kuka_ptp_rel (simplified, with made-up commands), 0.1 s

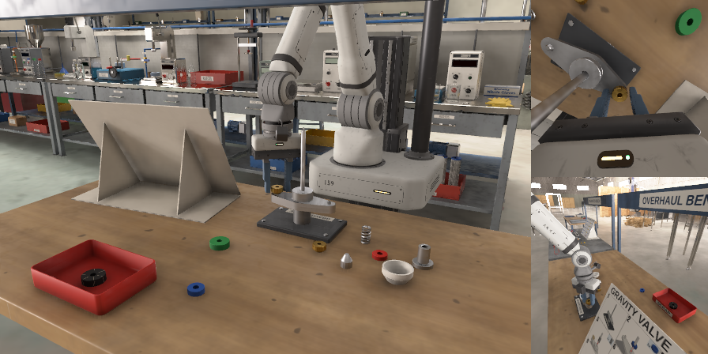R joints 7 17 127 0 36 -48, 458 -50 86, 0 0 -100, 66 -75 1, 35. Torso joints 505. Base. Camera 1275 421 420, -81 -50 -31, -52 85 -1

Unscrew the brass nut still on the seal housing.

GRIP(0.5)
